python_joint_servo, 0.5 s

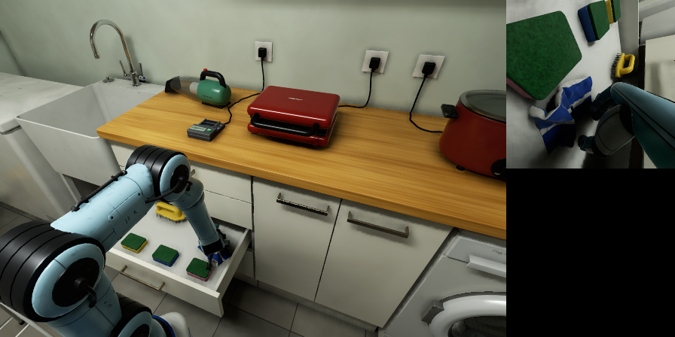R joints 45 -1 84 85 -42 -35 -53, 666 -324 26, 27 -61 -74, 79 58 -19, 42, tips 18 26 148, 25 85 149, 5 86 149, -15 86 144, -33 88 130. Camera -63 -197 1000, 73 -29 -62, -38 -92 -2
arm.servo_j([0.780, -0.021, 1.470, 1.479, -0.738, -0.612, -0.933])
arm.gripper.move(0.042)
arm.move_thumb(0.018, 0.026, 0.148)
arm.move_index(0.025, 0.085, 0.149)
arm.move_middle(0.005, 0.086, 0.149)
arm.move_ring(-0.015, 0.086, 0.144)
arm.move_little(-0.033, 0.088, 0.130)

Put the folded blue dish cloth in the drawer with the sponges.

arm.servo_j([0.742, 0.011, 1.451, 1.458, -0.772, -0.611, -0.919])
arm.move_index(0.025, 0.087, 0.149)
